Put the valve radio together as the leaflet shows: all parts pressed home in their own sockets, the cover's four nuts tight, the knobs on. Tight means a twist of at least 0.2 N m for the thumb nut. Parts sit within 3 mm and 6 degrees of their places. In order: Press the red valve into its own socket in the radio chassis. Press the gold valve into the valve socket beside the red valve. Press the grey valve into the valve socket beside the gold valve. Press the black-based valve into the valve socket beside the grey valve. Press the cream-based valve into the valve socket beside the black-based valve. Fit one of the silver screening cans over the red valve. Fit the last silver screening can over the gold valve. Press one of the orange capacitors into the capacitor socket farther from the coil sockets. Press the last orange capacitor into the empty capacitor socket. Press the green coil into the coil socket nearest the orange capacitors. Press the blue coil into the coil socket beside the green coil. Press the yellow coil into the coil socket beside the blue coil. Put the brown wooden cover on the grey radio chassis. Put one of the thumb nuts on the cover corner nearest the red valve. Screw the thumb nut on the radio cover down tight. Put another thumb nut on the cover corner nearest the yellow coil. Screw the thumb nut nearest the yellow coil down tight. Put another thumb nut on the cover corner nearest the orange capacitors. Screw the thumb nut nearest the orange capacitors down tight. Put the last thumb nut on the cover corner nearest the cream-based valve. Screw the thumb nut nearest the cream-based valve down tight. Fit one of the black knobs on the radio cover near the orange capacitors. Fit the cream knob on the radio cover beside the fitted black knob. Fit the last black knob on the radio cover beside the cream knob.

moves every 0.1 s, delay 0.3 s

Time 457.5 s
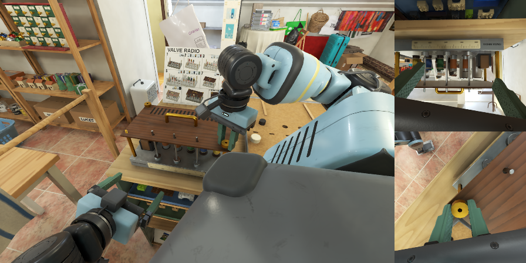C540 R526581332500600500430500571025e600546341 L469593308521545587408480533110e405559204 E445540

hold
hold
hold
hold
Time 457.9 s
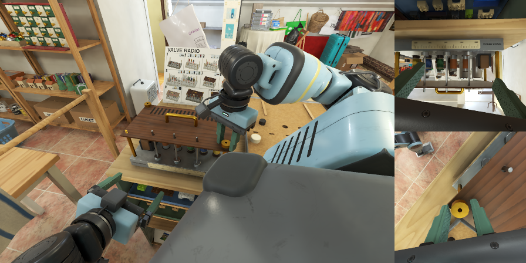C540 R526581332500600500431500572039e600546340 L469593308521545587408480533110e405559204 E445540

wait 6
R500500500500493500500
R500500500500481500500
R499500499500472500500
R499500499500469500500
R500500500500469500500
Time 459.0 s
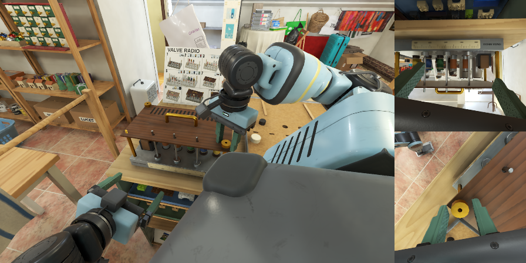C540 R526581332500600500428500569039e600546340 L469593308521545587408480533110e405559204 E445540

R500500500500469500500
R500500500500469500500
R500500499500469500500
R500500500500469500500
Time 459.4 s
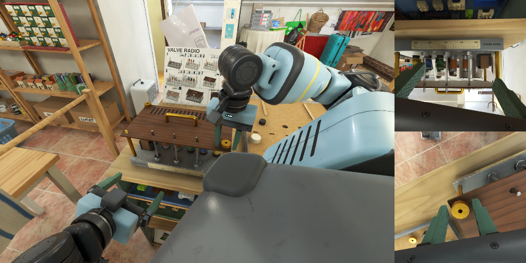C540 R525581332500600500405500532039e600546340 L469593308521545587408480533110e405559204 E445540

R500500500501468500500
R500500500501469500500
R500500499500469500500
R500500500500469500500
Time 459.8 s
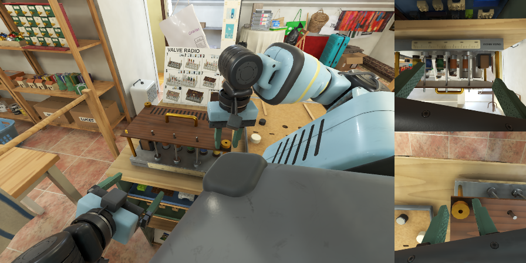C540 R525581332500600500401500486039e600546340 L469593308521545587408480533110e405559204 E445540

R500500500500469500500
R500500500500469500500
R500500500500469500500
R500500501500469500500
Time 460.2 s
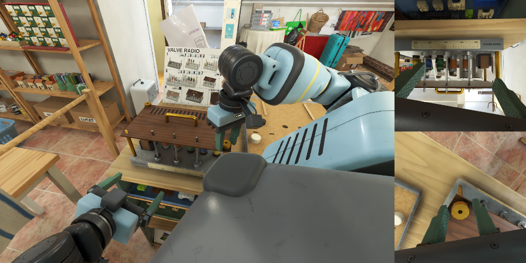C540 R525581332499600500418500443039e600547340 L469593308521545587408480533110e405559204 E445540

R500500501500469500500
R500500500501469500500
R500500499501469500500
R500500499500469499500
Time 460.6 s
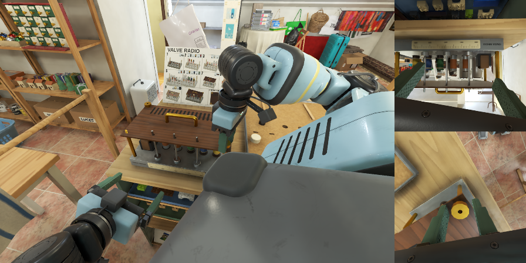C540 R525581332499600500452499412039e600547341 L469593308521545587408480533110e405559204 E445540

R500500500500468499500
R500500500500468500500
R500500500500469500500
R500500500500469500500
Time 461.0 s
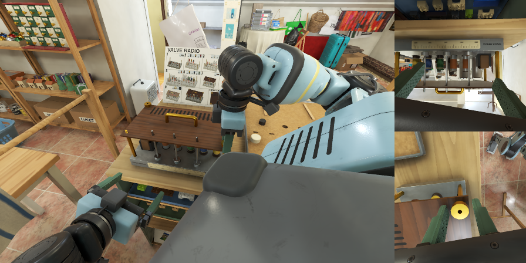C540 R526581332500600500496500400039e599547341 L469593308521545587408480533110e405559204 E445540

R500500500500469500500
R500500500500469500500
R500500500500476500500
R500500501500488500500
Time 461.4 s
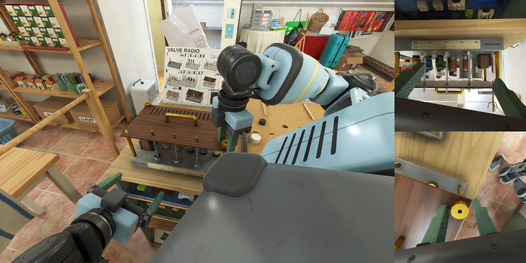C540 R525581332500600500542500409039e599547341 L469593308521545587408480533110e405559204 E445540

hold
R500500500
hold
hold
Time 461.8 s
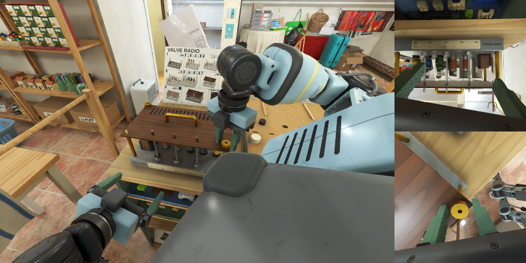C540 R525581332500600500570500428039e599547341 L469593308521545587408480533110e405559204 E445540

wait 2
R500500500500500500497
hold
R500500500500500500497
R500500500500500500497
R500500500500500500497
R500500500500500500497
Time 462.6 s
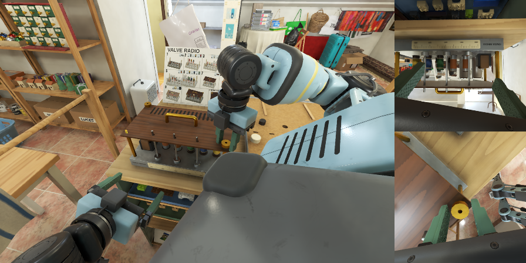C540 R525581332500600500570500428036e599547341 L469593308521545587408480533110e405559204 E445540

R500500500500500500497
R500500500500500500497
R500500500500500500497
R500500500500500500497
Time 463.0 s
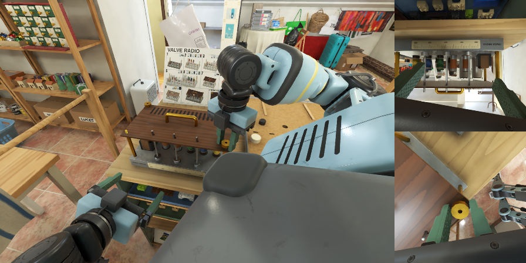C540 R525581332500600500570500428030e599547341 L469593308521545587408480533110e405559204 E445540

R500500500500500500497
R500500500500500500497
hold
R500500500500500500497
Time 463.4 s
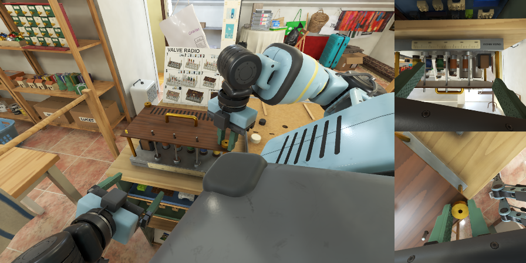C540 R525581332500600500570500428025e599547341 L469593308521545587408480533110e405559204 E445540

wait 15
R500500500500509500500
R500500500500525500500
R500500500500537500500
R500500500500540500500
R500500500500540500500
R500500500500540500500
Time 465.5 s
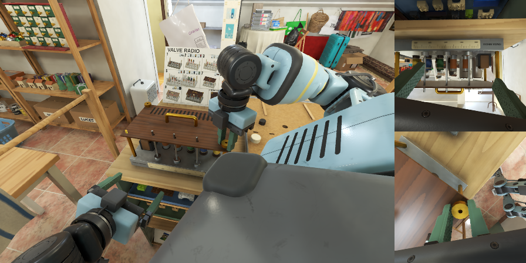C540 R525581332500600500557500418025e599547341 L469593308521545587408480533110e405559204 E445540

R500500500500540500500
R500500500500541500500
R500500500500541500500
R500500500500540500500
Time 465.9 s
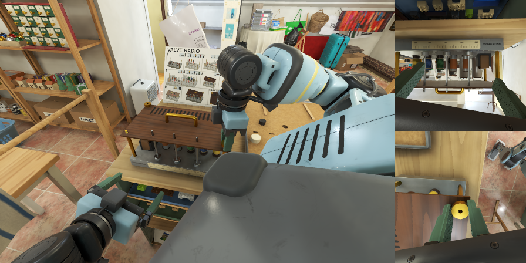C540 R525581332500600500501500400025e599548341 L469593308521545587408480533110e405559204 E445540

R500500500500540500500
R500500500500540500500
R500500500500540500500
R500500500500540500500
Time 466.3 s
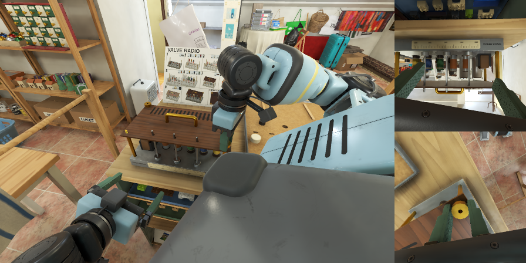C540 R525581332500600500444500417025e599548341 L469593308521545587408480533110e405559204 E445540

R500500500500541500500
R500500500500541500500
R500500500500540501500
R500500500500540501500
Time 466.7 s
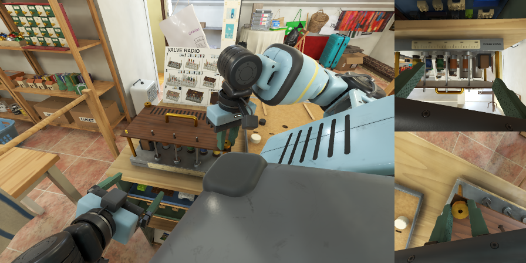C540 R525582332500600500407500463025e599548341 L469593308521545587408480533110e405559204 E445540

R500500500500540500500
R500500500499540500500
R500500500499540500500
R500500500500532500500
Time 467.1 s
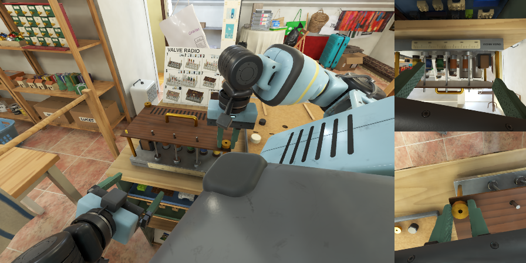C540 R525582332500600500402499522025e599548341 L469593308521545587408480533110e405559204 E445540

R500500500500516500500
hold
hold
R500500500500500500514
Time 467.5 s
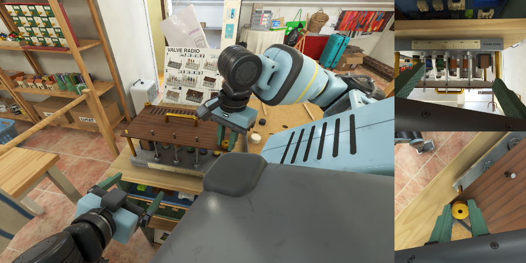C540 R525582332500600500428500570025e599548341 L469593308521545587408480533110e405559204 E445540

hold
hold
hold
hold
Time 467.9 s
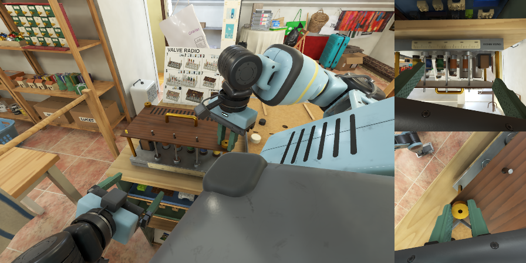C540 R525582332500600500431500572030e599548341 L469593308521545587408480533110e405559204 E445540

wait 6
R500500500500493500500
R500500500500481500500
R500500500500472500500
R500500500500469500500
R500500500500469500500
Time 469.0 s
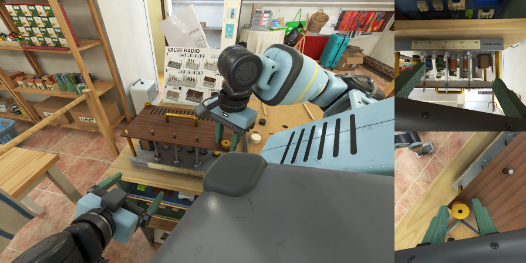C540 R525582332500600500428500569039e599548341 L469593308521545587408480533110e405559204 E445540

R500500500500469500500
R500500500500469500500
R500500500500469500500
R500500500500469500500
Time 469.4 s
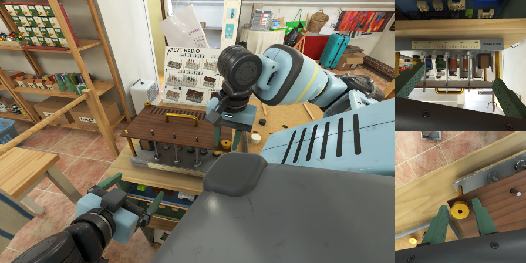C540 R525582332500600500405500533039e599549341 L469593308521545587408480533110e405559204 E445540

R500500500500468500500
R501500500501468500500
R501500500501469500500
R500500500500469500500
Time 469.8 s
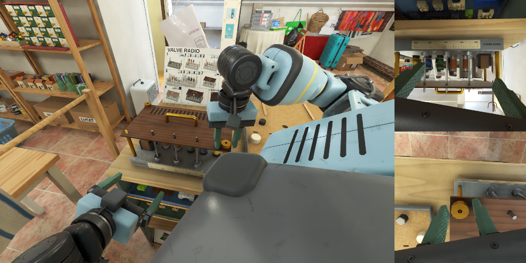C540 R525582332500600500401500487039e599549341 L469593308521545587408480533110e405559204 E445540

R499500501500469500500
R499500501500469500500
R500500500500469500500
R500500499500469500500
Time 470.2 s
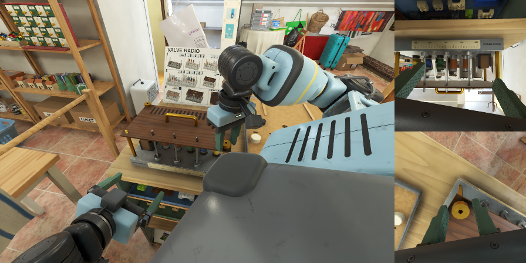C540 R525582332500600500418500443039e599549341 L469593308521545587408480533110e405559204 E445540

R500500499500469500500
R500500500501469500500
R501500500501469500500
R501500500500469500500
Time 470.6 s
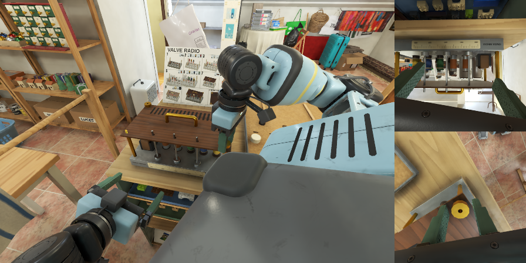C540 R525582332500600500452500412039e599549341 L469593308521545587408480533110e405559204 E445540

R500500500500469500500
R500500500500469500500
R499500500500469500500
R499500500500469500500
